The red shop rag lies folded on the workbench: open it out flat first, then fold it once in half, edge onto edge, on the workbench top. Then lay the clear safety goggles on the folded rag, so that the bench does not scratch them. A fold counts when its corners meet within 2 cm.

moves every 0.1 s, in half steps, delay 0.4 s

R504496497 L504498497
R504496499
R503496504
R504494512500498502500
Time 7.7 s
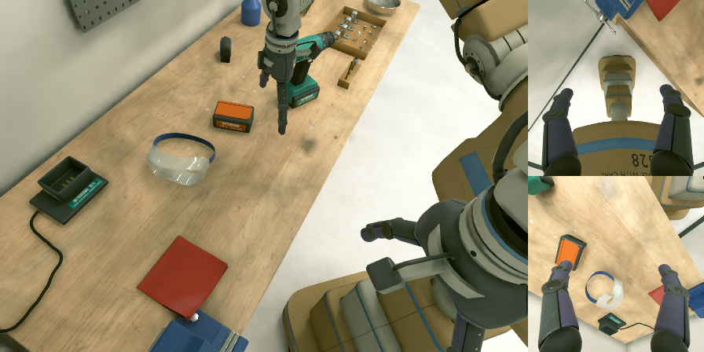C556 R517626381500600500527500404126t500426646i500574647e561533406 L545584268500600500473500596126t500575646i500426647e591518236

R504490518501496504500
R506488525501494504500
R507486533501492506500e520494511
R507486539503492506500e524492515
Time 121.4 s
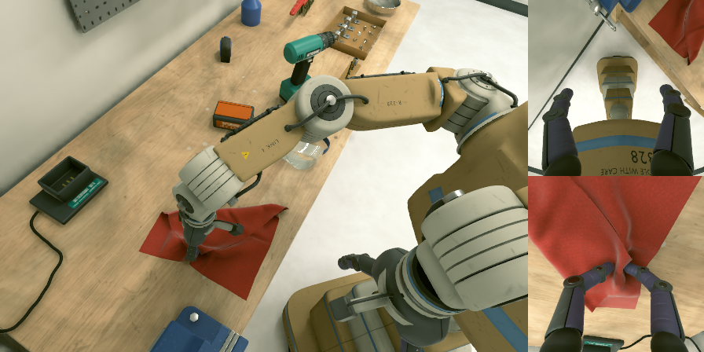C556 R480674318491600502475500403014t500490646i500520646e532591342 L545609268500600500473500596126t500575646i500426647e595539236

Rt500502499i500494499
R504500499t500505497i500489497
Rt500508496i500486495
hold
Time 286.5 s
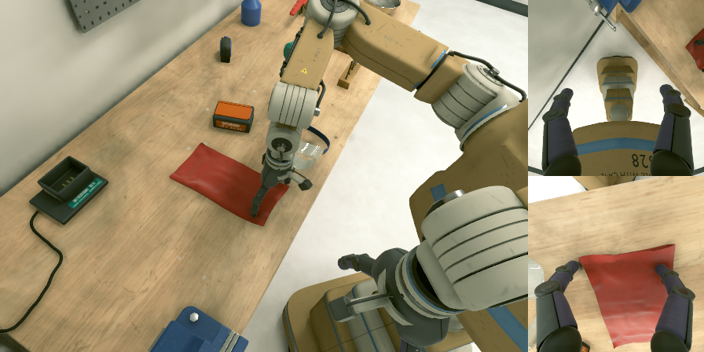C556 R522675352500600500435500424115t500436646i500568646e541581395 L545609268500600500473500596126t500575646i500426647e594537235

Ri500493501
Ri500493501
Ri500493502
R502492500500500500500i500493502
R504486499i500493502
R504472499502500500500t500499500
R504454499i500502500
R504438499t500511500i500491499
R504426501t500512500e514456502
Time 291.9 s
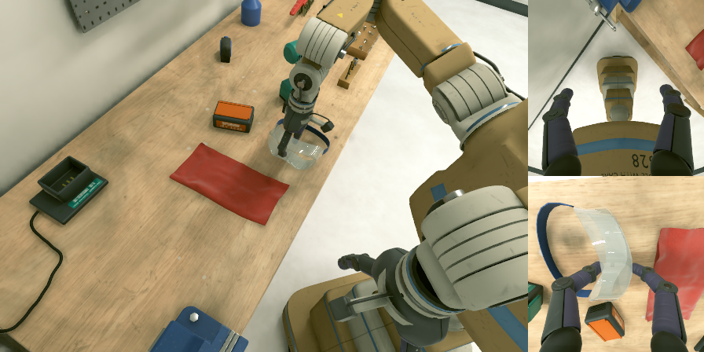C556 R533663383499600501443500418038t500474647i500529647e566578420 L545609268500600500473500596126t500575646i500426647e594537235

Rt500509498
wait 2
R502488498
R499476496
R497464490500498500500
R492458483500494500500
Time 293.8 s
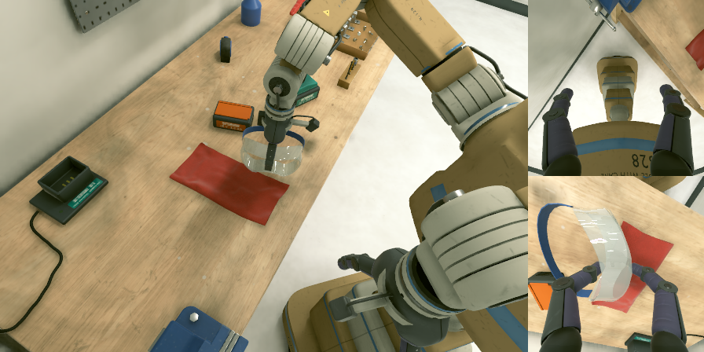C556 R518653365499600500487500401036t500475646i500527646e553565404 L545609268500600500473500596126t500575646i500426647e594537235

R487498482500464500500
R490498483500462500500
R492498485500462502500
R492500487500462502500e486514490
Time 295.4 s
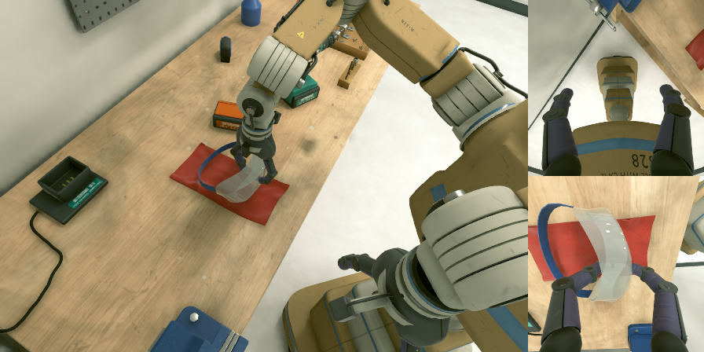C556 R508657355500600499583499445036t500475646i500527646e543566392 L545609268500600500473500596126t500575646i500426647e594537235

hold
R504500499
R504502499
R504506499
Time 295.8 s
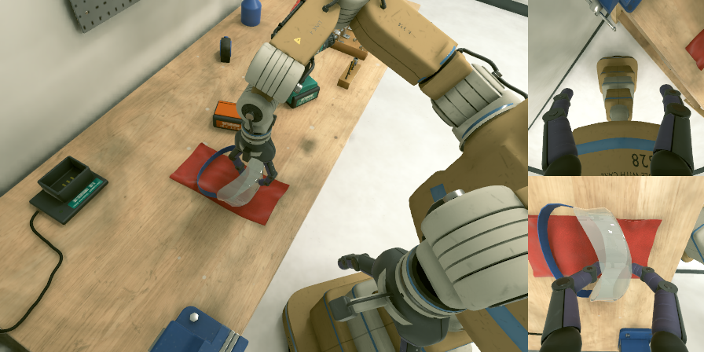C556 R508659355500600499587500451036t500475646i500527646e543568391 L545609268500600500473500596126t500575646i500426647e595537235

R502508500502500500500
R502508500
R502504498
R504500497e496512501
hold
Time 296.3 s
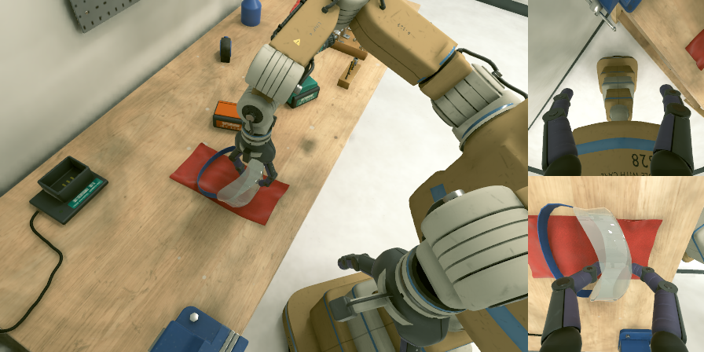C556 R508660355500600499587500451036t500475646i500527646e542569392 L545609268500600500473500596126t500575646i500426647e595537235

hold
R502496500
Rt500507498i500490498
Rt500502499i500497499
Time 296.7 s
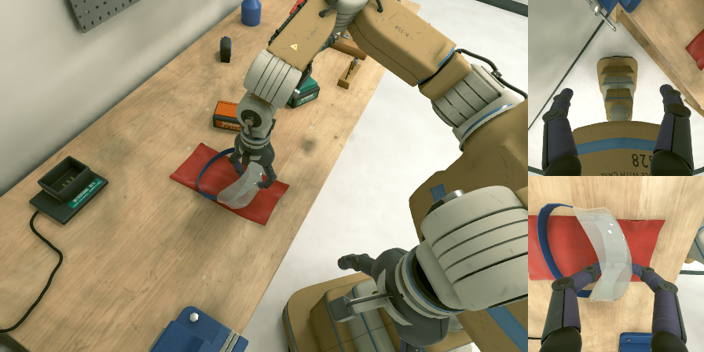C556 R508662355500600500587500451036t500475646i500527646e542570391 L545609268500600500473500596126t500575646i500426647e595538235

Rt500499500i500501500
Rt500497500i500503500
Rt500495500i500505500
Rt500482500i500516500
Rt500485500i500513500
hold
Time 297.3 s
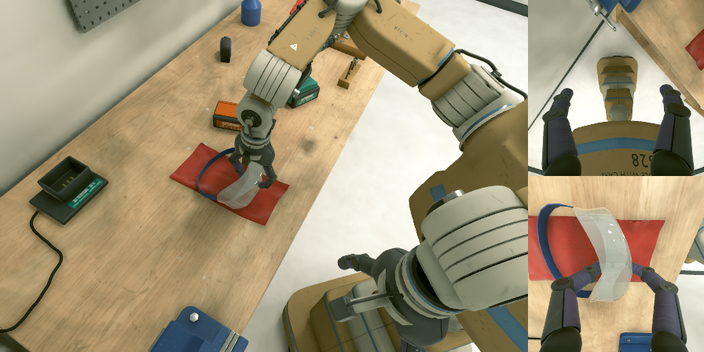C556 R508662355500600500587500451038t500474646i500528646e542571391 L545609268500600500473500596126t500575646i500426647e595538235

hold
Ri500501500
hold
hold
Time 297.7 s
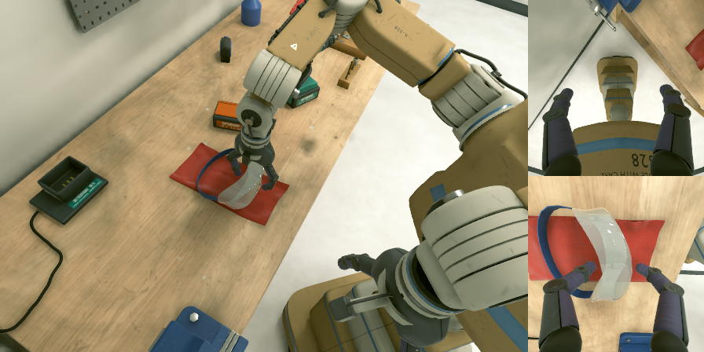C556 R508662355500600500587500451065t500459646i500540647e542570391 L545609268500600500473500596126t500575646i500426647e595538235

R504488497
R504476497
R504458497
R505444493
R505438481
R506440467
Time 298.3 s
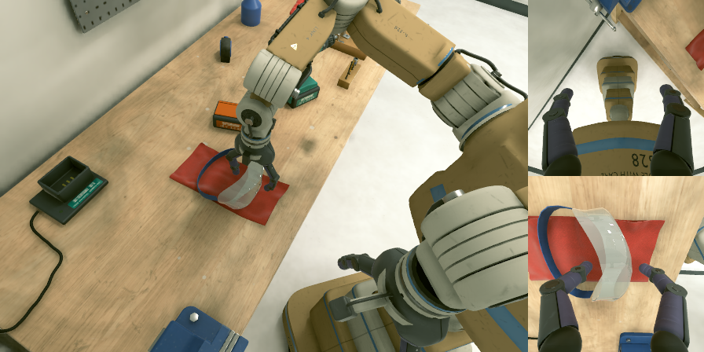C556 R508662355500600500587500451070t500456646i500543646e542570391 L545609268500600500473500596126t500575646i500426647e595538235

R507442447
R509448432e496458442
R510452426e499454436
R511454430e500464439
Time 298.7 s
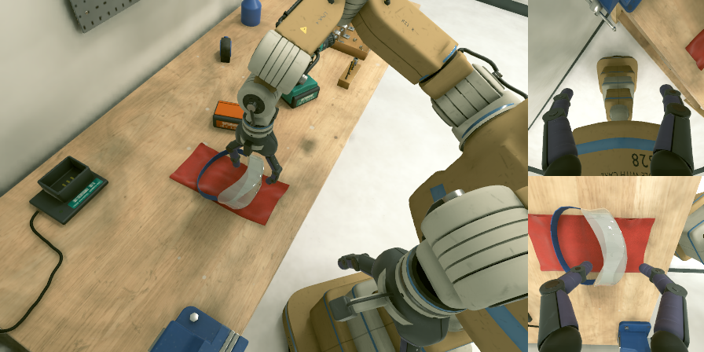C556 R508651354500600500587500451070t500456646i500543646e543565391 L545609268500600500473500596126t500575646i500426647e595538235

R509464446e498480456
R506476467e498490472
R504488483
hold
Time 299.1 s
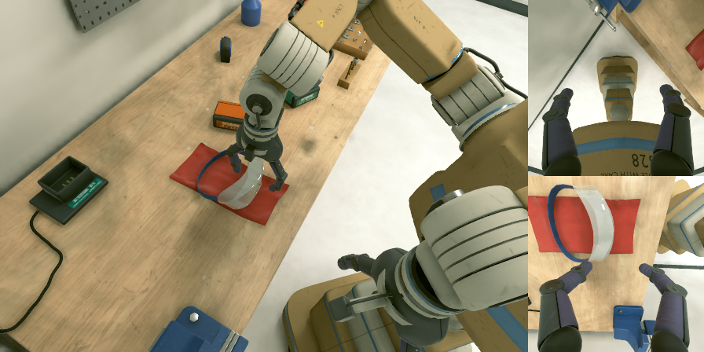C556 R509641341500600500587500451070t500456646i500543646e543557381 L545609268500600500473500596126t500575646i500426647e595537235

hold
hold
hold
hold
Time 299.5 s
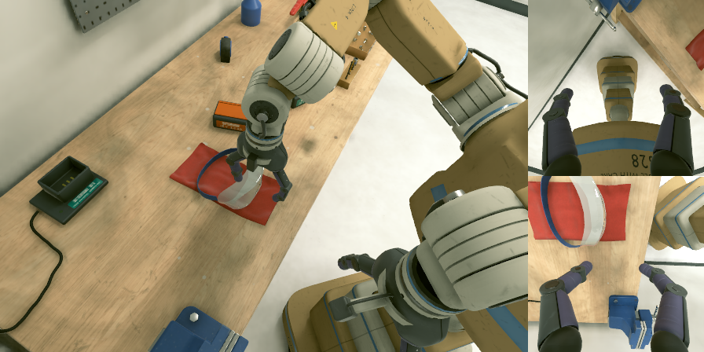C556 R510636333500600500587500451070t500456646i500543646e543553374 L545609268500600500473500596126t500575646i500426647e594537235

hold
hold
hold
hold
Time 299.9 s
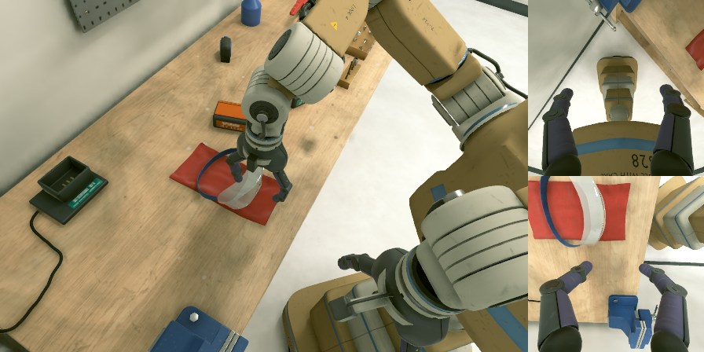C556 R510636333500600500587500451070t500456646i500543646e543553374 L545609268500600500473500596126t500575646i500426647e594537235

hold
hold
hold
hold
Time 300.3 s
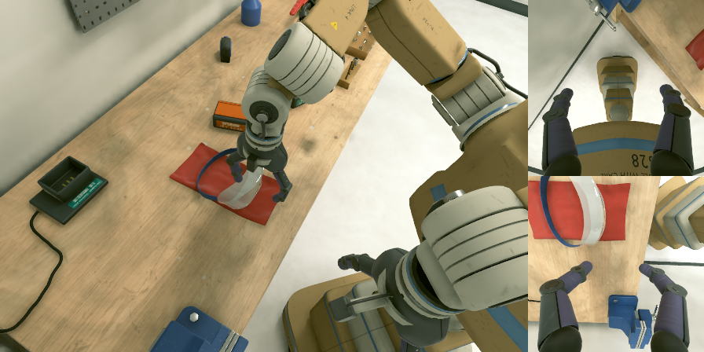C556 R510636333500600500587500451070t500456646i500543646e543553374 L545609268500600500473500596126t500575646i500426647e594537235

done
